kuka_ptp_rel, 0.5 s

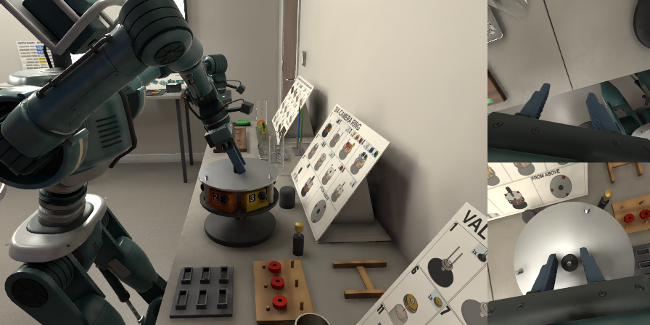R joints 126 9 -117 112 -88 63 101, 421 9 183, 41 0 -91, 0 -100 0, 38. L joints 134 76 -125 124 -77 92 14, 349 330 197, 0 0 -100, -51 -86 0, 62. Torso joints 410. Base. Camera 424 -774 505, 1 93 -37, 100 -2 -2

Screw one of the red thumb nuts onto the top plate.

R: PTP_REL {A1 -0.07, A2 14.11, A3 3.38, A4 0.82, A5 5.65, A6 0.70, A7 -29.64}
L: PTP_REL {A1 -0.04, A2 -0.12, A3 -0.01, A4 -0.06, A5 0.03, A6 -0.05, A7 0.03}
